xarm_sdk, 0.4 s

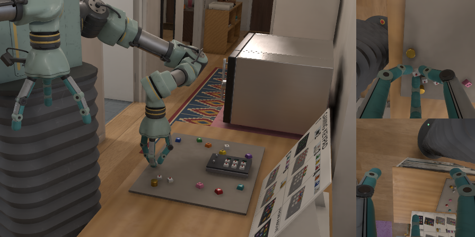R 353 -144 319, 0 0 -100, 0 100 0, 142, tips 0 -82 147, 71 41 147, -71 41 147. L 314 229 48, 0 0 -100, 48 88 0, 15, tips 0 15 147, 14 -8 146, -14 -7 147. Base. Camera 1136 -648 690, -59 71 -38, 76 65 4
right.set_servo_cartesian([353.2, -144.5, 319.4, -179.9, -0.1, 180.0])
right.set_gripper_position(850)
right.move_thumb(0.0, -81.8, 146.7)
right.move_index(70.7, 40.7, 146.7)
right.move_middle(-70.7, 40.7, 146.7)
left.set_servo_cartesian([313.9, 229.5, 48.2, 179.9, 0.2, 151.3])
left.set_gripper_position(90)
left.move_thumb(0.0, 15.4, 146.6)
left.move_index(13.6, -7.5, 146.5)
left.move_middle(-13.7, -7.2, 146.8)
base.move(0.0, 0.0, 0.0)

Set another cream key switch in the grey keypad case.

right.set_servo_cartesian([353.1, -144.4, 319.5, -179.9, -0.1, 180.0])
left.set_servo_cartesian([357.3, 285.9, 74.7, 180.0, 0.1, 168.5])
left.set_gripper_position(1)
left.move_thumb(0.0, 12.5, 145.3)
left.move_index(9.1, -5.0, 144.8)
left.move_middle(-8.7, -6.2, 144.8)
base.move(0.1, 0.2, 0.0)
